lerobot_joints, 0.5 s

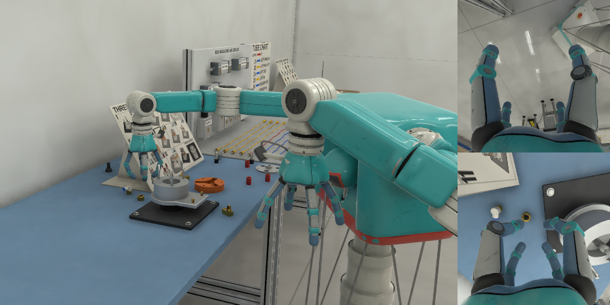R joints 86 42 -69 54 89 -93 -67, 613 -274 87, -2 0 -100, -9 100 0, 45, tips 0 -29 123, 29 0 123, 0 29 123, -29 0 123. L joints 53 86 -19 125 -71 110 -35, 338 366 204, 0 0 -100, 0 -100 0, 126, tips 0 73 123, 73 0 123, 0 -73 123, -73 0 123. Torso joints 356. Base. Camera 598 1110 536, -17 -95 -26, -99 16 3
{"right_j1.pos": 85.7, "right_j2.pos": 42.4, "right_j3.pos": -68.8, "right_j4.pos": 53.5, "right_j5.pos": 89.2, "right_j6.pos": -93.1, "right_j7.pos": -67.2, "right_grip.pos": 36, "right_thumb_x.pos": 0.0, "right_thumb_y.pos": -29.3, "right_thumb_z.pos": 123.2, "right_index_x.pos": 29.2, "right_index_y.pos": 0.0, "right_index_z.pos": 123.2, "right_middle_x.pos": 0.0, "right_middle_y.pos": 29.1, "right_middle_z.pos": 122.7, "right_ring_x.pos": -29.2, "right_ring_y.pos": 0.0, "right_ring_z.pos": 123.1, "left_j1.pos": 52.8, "left_j2.pos": 86.5, "left_j3.pos": -19.0, "left_j4.pos": 124.6, "left_j5.pos": -71.0, "left_j6.pos": 110.2, "left_j7.pos": -34.6, "left_grip.pos": 100, "left_thumb_x.pos": 0.0, "left_thumb_y.pos": 72.7, "left_thumb_z.pos": 123.1, "left_index_x.pos": 72.8, "left_index_y.pos": 0.0, "left_index_z.pos": 123.1, "left_middle_x.pos": 0.0, "left_middle_y.pos": -72.8, "left_middle_z.pos": 123.1, "left_ring_x.pos": -72.8, "left_ring_y.pos": 0.0, "left_ring_z.pos": 123.1, "t1.pos": 355.6, "forward.pos": 0.0, "left.pos": 0.0, "turn_left.pos": 0.0}

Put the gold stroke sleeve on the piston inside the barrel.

{"right_j1.pos": 82.1, "right_j2.pos": 40.0, "right_j3.pos": -69.0, "right_j4.pos": 48.6, "right_j5.pos": 87.0, "right_j6.pos": -88.4, "right_j7.pos": -74.2, "right_grip.pos": 36, "right_thumb_x.pos": 0.0, "right_thumb_y.pos": -29.4, "right_thumb_z.pos": 123.2, "right_index_x.pos": 29.3, "right_index_y.pos": 0.0, "right_index_z.pos": 123.1, "right_middle_x.pos": 0.0, "right_middle_y.pos": 29.2, "right_middle_z.pos": 122.6, "right_ring_x.pos": -29.3, "right_ring_y.pos": 0.0, "right_ring_z.pos": 123.0, "left_j1.pos": 52.8, "left_j2.pos": 86.5, "left_j3.pos": -19.1, "left_j4.pos": 124.6, "left_j5.pos": -71.0, "left_j6.pos": 110.2, "left_j7.pos": -34.6, "left_grip.pos": 100, "left_thumb_x.pos": 0.0, "left_thumb_y.pos": 72.7, "left_thumb_z.pos": 123.1, "left_index_x.pos": 72.8, "left_index_y.pos": 0.0, "left_index_z.pos": 123.1, "left_middle_x.pos": 0.0, "left_middle_y.pos": -72.8, "left_middle_z.pos": 123.1, "left_ring_x.pos": -72.8, "left_ring_y.pos": 0.0, "left_ring_z.pos": 123.1, "t1.pos": 355.7, "forward.pos": -0.1, "left.pos": 0.0, "turn_left.pos": 0.0}
